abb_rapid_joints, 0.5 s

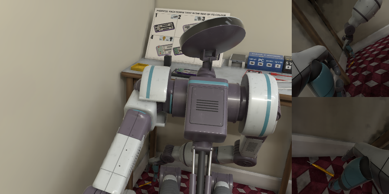R joints 85 8 -85 74 13 -44 45, 696 231 70, 0 0 -100, 77 64 0, 40, tips 35 31 156, 28 132 153, 8 51 87. L joints -22 9 8 119 0 15 12, 269 296 176, 48 -1 -88, -88 0 -48, 3, tips 24 -41 133, 27 -75 135, 9 -54 93. Torso joints 19. Base. Camera -940 68 1254, 92 13 -37, 15 -99 3
T_ROB_R: MoveAbsJ [85.0,8.3,-85.1,73.7,13.4,-43.7,45.3], vmax, fine, tool0;
T_ROB_R: g_MoveTo 39.7;
T_ROB_R: Set_thumb [34.9,31.4,156.5];
T_ROB_R: Set_index [27.5,131.6,152.6];
T_ROB_R: Set_middle [8.4,51.3,87.2];
T_ROB_L: MoveAbsJ [-21.5,8.7,8.2,119.4,0.3,14.6,12.1], vmax, fine, tool0;
T_ROB_L: g_MoveTo 2.7;
T_ROB_L: Set_thumb [24.0,-41.4,132.9];
T_ROB_L: Set_index [26.8,-74.6,134.9];
T_ROB_L: Set_middle [8.6,-54.3,92.6];
Set_torso [18.8];
Set_base [0.0,0.0,0.0];

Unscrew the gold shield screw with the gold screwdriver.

T_ROB_R: g_MoveTo 82.7;
T_ROB_R: Set_thumb [21.2,-13.3,151.8];
T_ROB_R: Set_index [21.5,129.6,152.6];
T_ROB_R: Set_middle [8.8,53.7,92.9];
T_ROB_L: g_MoveTo 3.1;
T_ROB_L: Set_thumb [24.0,-41.5,132.4];
T_ROB_L: Set_index [26.7,-75.1,135.0];
T_ROB_L: Set_middle [8.6,-54.4,92.0];
